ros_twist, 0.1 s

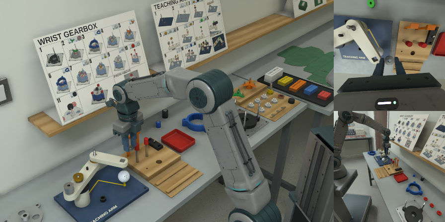R 335 -434 168, 0 0 -100, -76 -65 1, 29. Base. Camera 473 632 989, -21 -82 -54, -97 25 0

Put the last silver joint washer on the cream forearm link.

twist: {linear: {x: 0.240, y: -0.031, z: 0.055}, angular: {x: 0.00, y: -0.02, z: 0.17}}
gripper: {position: 0.019}
cmd_vel: {linear: {x: 0.000, y: 0.000}, angular: {z: 0.00}}
